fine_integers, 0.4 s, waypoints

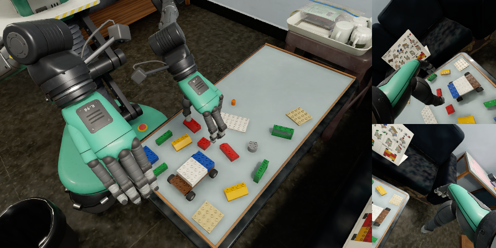R 585 -92 343, 0 0 -100, 100 0 0, 96, tips 15 -12 123, 21 106 124, 4 106 125, -13 107 122, -28 104 102. L 528 118 216, 0 0 -100, -100 -7 0, 78, tips 15 0 124, 23 -94 125, 6 -93 126, -10 -40 66, -22 -40 59. Camera 837 -145 699, -54 38 -76, 65 76 -8
58480,-9150,34331,-22210,-22215,6,9600,1493,-1193,12310,2112,10563,12425,394,10616,12531,-1256,10666,12163,-2816,10434,10224,52778,11790,21587,-22920,21450,-59,7828,1461,-26,12408,2349,-9373,12489,614,-9334,12557,-981,-4005,6579,-2155,-3952,5940

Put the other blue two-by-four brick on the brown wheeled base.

58470,-9128,23567,-22145,-22142,94,9600,1493,-1193,12310,2112,10562,12425,393,10616,12531,-1256,10666,12164,-2816,10434,10224,52475,11857,11006,-22997,21533,177,7805,1452,-37,12407,2343,-9361,12491,614,-9372,12583,-984,-4016,6577,-2142,-3876,5864
